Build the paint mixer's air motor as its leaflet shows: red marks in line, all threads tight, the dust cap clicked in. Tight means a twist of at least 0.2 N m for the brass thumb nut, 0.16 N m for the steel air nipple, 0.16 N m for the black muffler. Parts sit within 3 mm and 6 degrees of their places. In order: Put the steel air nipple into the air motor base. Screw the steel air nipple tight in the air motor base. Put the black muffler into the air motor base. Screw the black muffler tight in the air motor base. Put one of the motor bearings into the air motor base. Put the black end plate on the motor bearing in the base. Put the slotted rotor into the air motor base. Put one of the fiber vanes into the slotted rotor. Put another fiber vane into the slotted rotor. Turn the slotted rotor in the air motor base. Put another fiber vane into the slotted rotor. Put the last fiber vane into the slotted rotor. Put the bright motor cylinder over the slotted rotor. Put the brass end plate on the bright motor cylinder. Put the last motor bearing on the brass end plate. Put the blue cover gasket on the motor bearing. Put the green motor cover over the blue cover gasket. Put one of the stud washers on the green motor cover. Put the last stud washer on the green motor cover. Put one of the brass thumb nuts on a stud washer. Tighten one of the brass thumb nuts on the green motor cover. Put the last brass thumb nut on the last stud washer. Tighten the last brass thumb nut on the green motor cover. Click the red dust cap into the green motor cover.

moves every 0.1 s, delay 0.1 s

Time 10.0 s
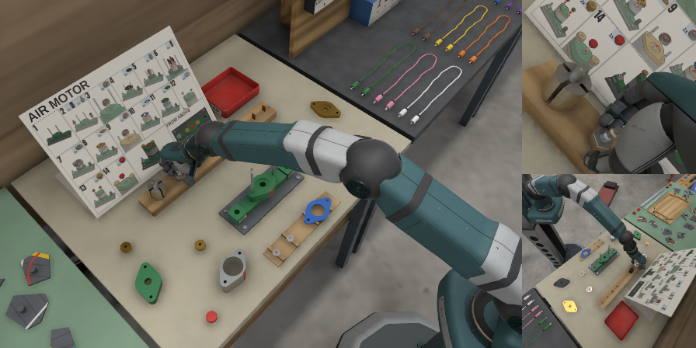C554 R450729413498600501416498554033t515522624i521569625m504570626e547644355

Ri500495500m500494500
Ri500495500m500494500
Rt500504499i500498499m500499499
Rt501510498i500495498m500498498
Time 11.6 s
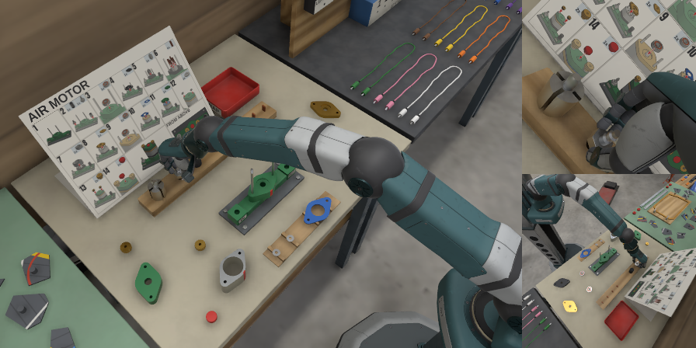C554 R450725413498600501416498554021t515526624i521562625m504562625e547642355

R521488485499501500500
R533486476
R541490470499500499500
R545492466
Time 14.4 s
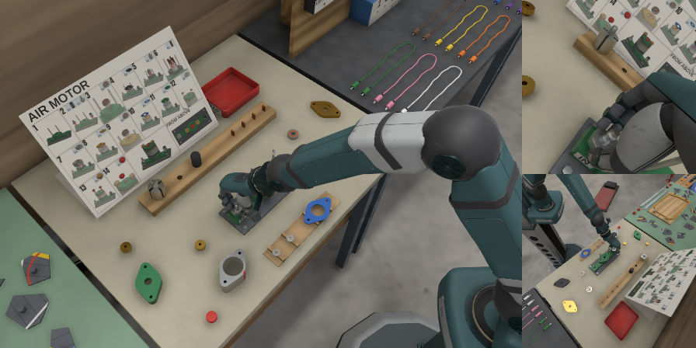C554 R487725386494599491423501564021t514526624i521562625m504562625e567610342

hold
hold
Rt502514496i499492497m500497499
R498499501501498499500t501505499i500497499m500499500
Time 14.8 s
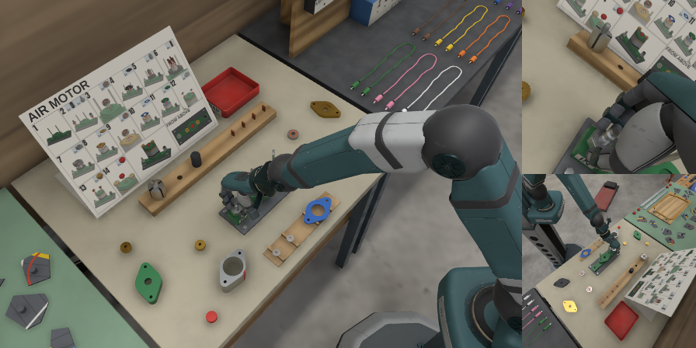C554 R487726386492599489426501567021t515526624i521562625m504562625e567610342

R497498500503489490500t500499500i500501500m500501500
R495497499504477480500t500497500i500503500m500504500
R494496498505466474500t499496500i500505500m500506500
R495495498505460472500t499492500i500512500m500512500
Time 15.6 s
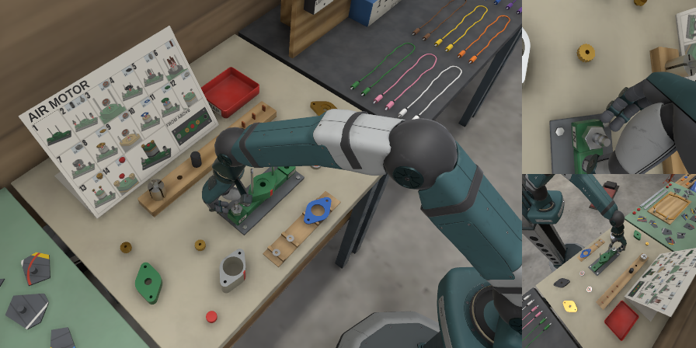C554 R487723386547587514412548496042t515517624i521575625m504575625e557620345

R502499495496450485500
R505500494499444494500
R507500494500440499500
R507500495500439500500
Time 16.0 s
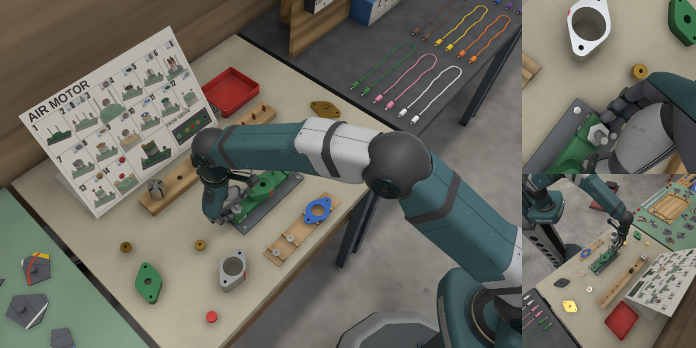C554 R488722386540580545447560440042t515518624i521575625m504575625e551627345

R507500497500439500500
R507500500500439500500
R508500502500439500500
R508501504500440499500t500506500i500495500m500495500
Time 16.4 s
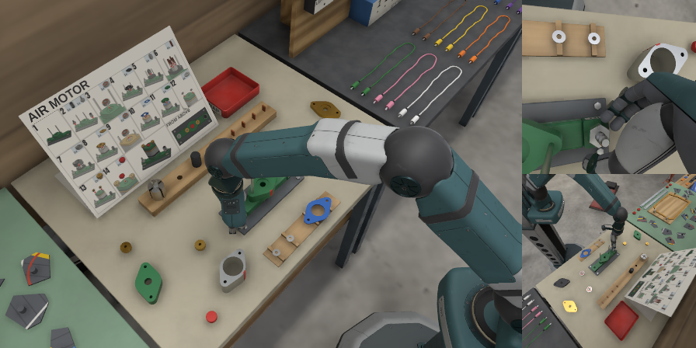C554 R489722385491580560511561421042t515518624i521575625m504575625e555621342

R507501504500445499500t500512500i500489500m500489500
R505501504500455500500t500512500
R502501502500473500500t500510500i500490500m500502500
R500500502500492500500t500501499i499501499m500500499
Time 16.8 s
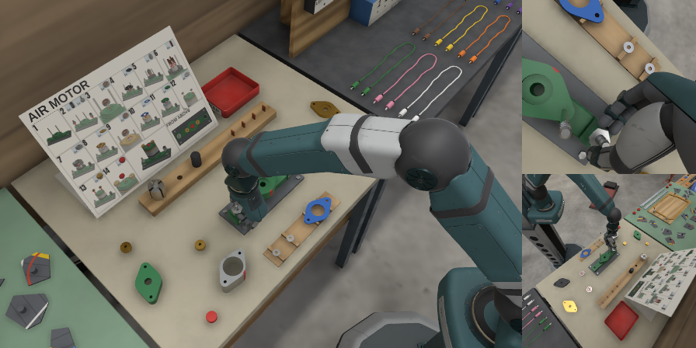C554 R490723386454580540560560448024t515528624i521566625m504569626e559616342

R498500500500514500500t500501498i499501499
R496501497500532500500t500507498i499495499m500493500
R494501496500546500500t500505499i500495500m500494500
R492501497500554500500i500496500
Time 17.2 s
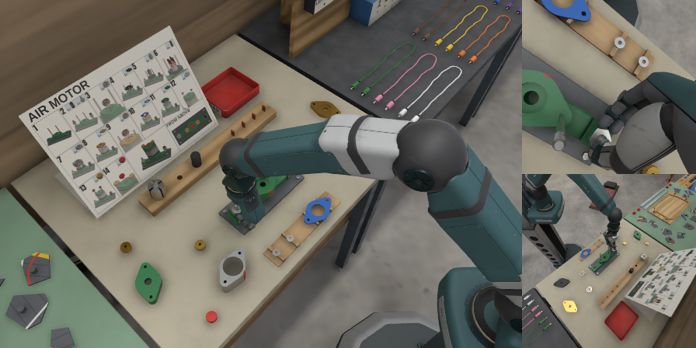C554 R490723386466580550546560434023t515530623i521566625m504570625e559617342

R490501499500558500500
R489501501500559501500
R490501503501559501500
R491501505501559501500
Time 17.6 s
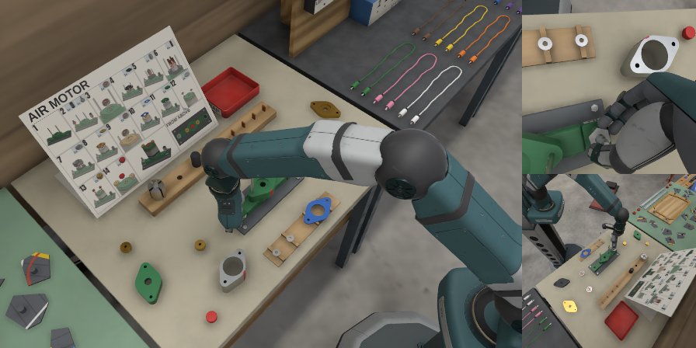C554 R489722385513580559484560422022t516530624i521566625m504570626e554622342

R492501507501559501500
R494501509501559501500
R496501511500559501500
R498501511500560500500t498505499i499494499
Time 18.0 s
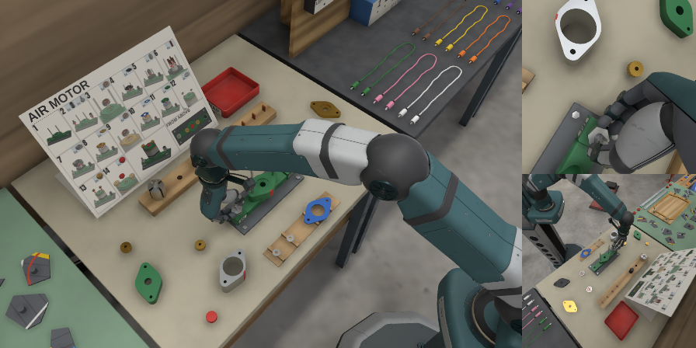C554 R487722385552580531432560459023t517530624i521567625m504569626e550628345

R500501512500560500500
R502501511500559500500
R504501511500559500500t498507498i499493498
R505501510500559500500t498509498i499492498m501496499
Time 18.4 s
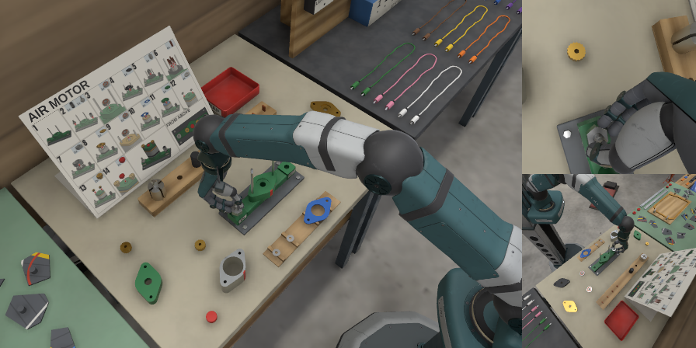C554 R487722386558580482424560523022t517530624i521567626m504568626e550632350

R507501509500559500500t497510497
R508501507500558500500t497512497i499492498
R508501505500552500500
R507501504500543500500t497514496i499492498m500497499
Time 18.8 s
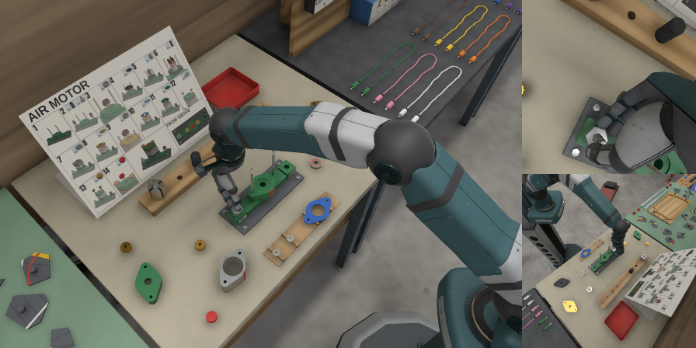C554 R487722387526580446464560572021t518529624i521565625m504566626e554628352

R505501503500526500500t498516495i500491497
hold
R502501501499502499500t499518494m500496499
Rt499519493i499491497
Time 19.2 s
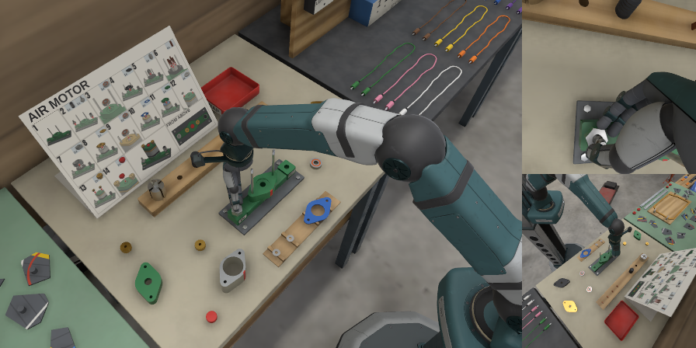C554 R488723388508580441488560579021t517529624i522564625m504566625e557625351

Rt499520493i499490497
Rt499516495i499492498m500497499
R501500501t500505499i500497500m500499500
R501499501500497500500t500499500i500501500m500501500
R500499500500484500500t500497500i500503500m500503500
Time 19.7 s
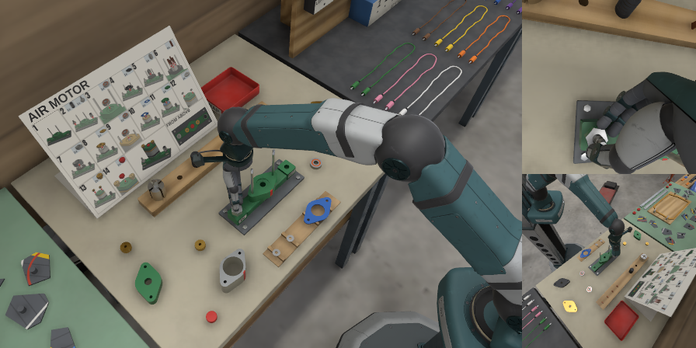C554 R487722388509580440488560579021t517529624i522564625m504566626e557625351

R498500499500468500500t500495500i500505500m500506500
R495501497500454499500t498490500i500511500m500509500
R494501495500446499500i499511500
R495500494500442500500t498494500i499506500m500504500
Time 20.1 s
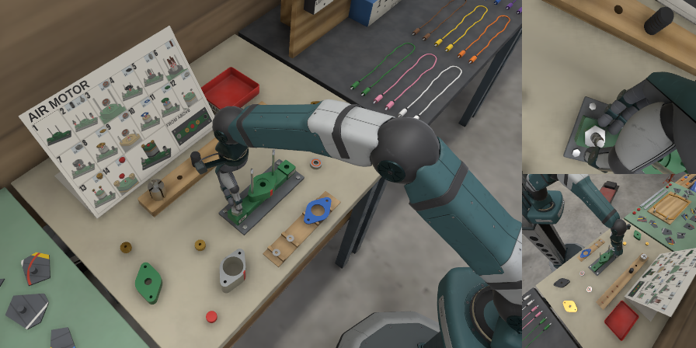C554 R487722388536580452452560564036t517522624i522572625m504573625e553629352

R496500494500441500500t499498500
R497500493500442500500i500499500
R498500492500442500500i500499500
R500500492500442500500
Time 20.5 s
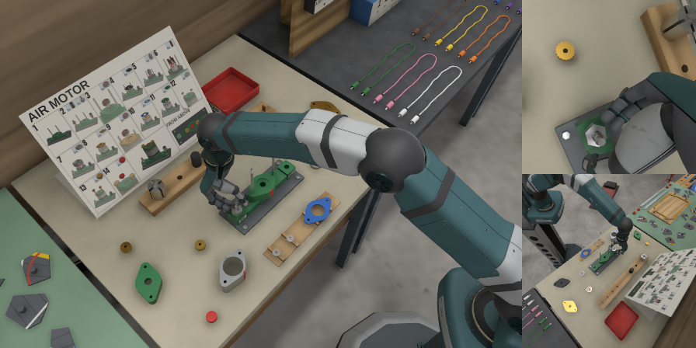C554 R487722387559580487422560516043t515518624i521576625m504575625e551631350

R502500493500442500500
R504500493500442500500
R506500494500441499500
R507499495500442500500
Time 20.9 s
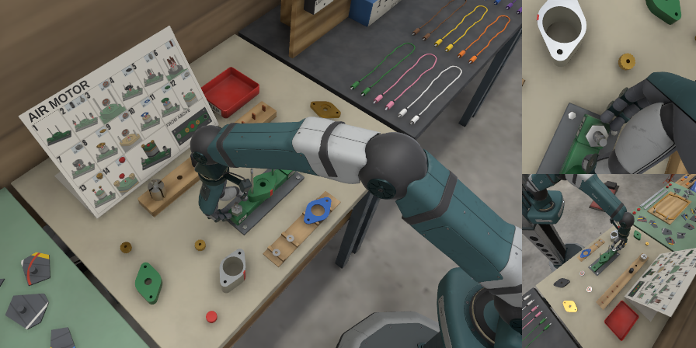C554 R487723386549580535435560454043t515518624i521576625m504575625e551628346

R507499497500442500500
R507499498500442500500
R507499500500442499500
R508500501500442499500
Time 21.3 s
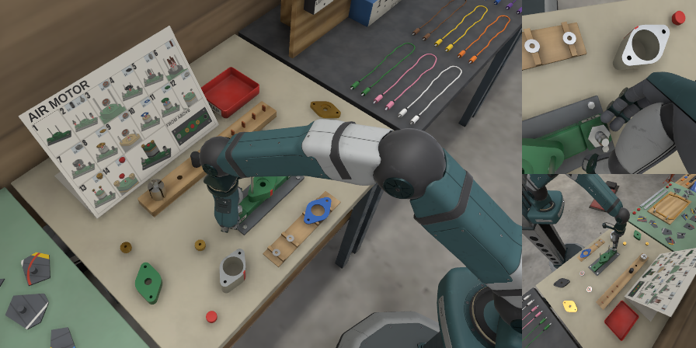C554 R488722385507580560490560421043t515518624i521576625m504575625e554622342

R507501503500443500500t500506500i500494500m500494500
R506501503500449500500t500512500i500488500m500488500
R504500503500457500500t500512500i500488500m500488500
R502501502500474499500t500508500i500493500m500498500
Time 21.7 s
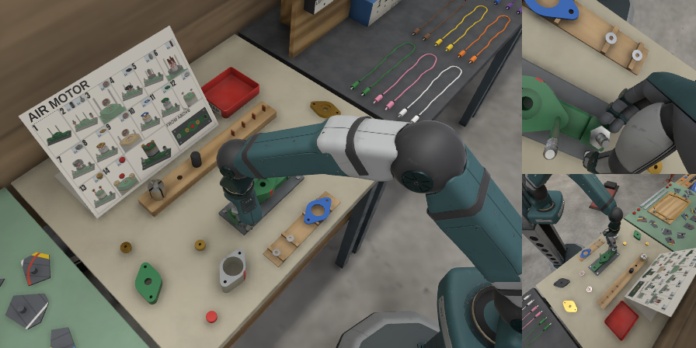C554 R489722386463579548549561437033t515522625i521570625m504571626e559617341

R500500502500493500500t500502499i500499499m501499498
R498500500500515500500t500502498
R496500498500532500500t501509497i500493498m500493498
R494500498500546500500
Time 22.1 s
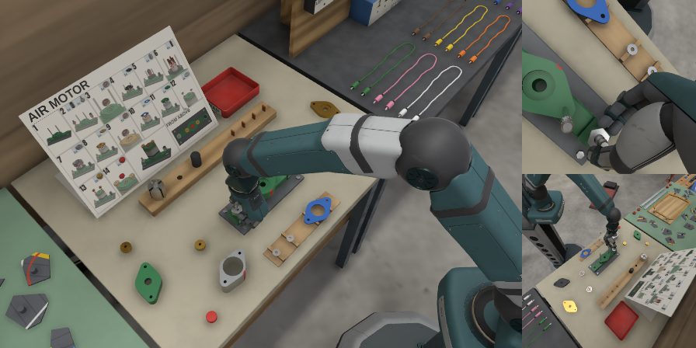C554 R490723385459580544555560442024t515528624i521567625m504569625e559617341

R492500498500554500500t500506499i500494499m500493499
R491500500500558501500
R490501502501559501500t500506499
R491501504501559501500t500505499
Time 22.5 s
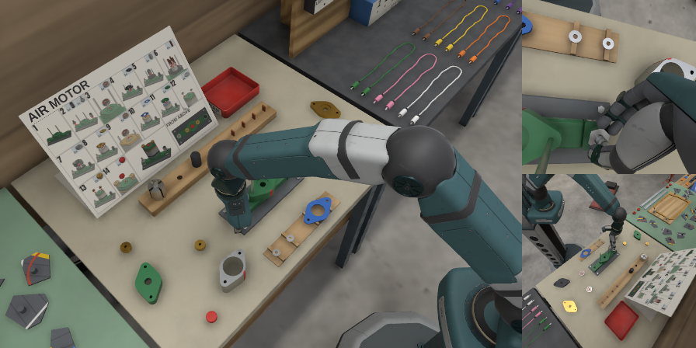C554 R489722385495580560509560420022t515530624i522565625m504569626e555621342

R492501506500559501500
R493501508500559501500
R495501509500559501500
R496501510500559501500
